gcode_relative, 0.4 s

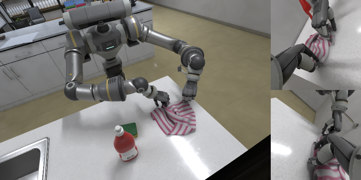R 610 130 929, 1 3 -100, 29 96 3, 25, tips 12 14 105, 12 66 106, 5 37 62, -8 34 55, -18 33 49. L 654 241 935, 2 -2 -100, -62 78 -3, 0, tips 13 -32 103, 14 -45 103, 6 -38 53, -8 -36 47, -18 -35 43. Camera 1022 -116 1502, -70 19 -68, 39 91 -15

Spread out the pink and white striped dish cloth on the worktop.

T1 G91 G1 X0.0 Y0.0 Z0.0 A0.0 B0.0 C0.0 S26.1
T2 G91 G1 X-3.7 Y2.2 Z23.4
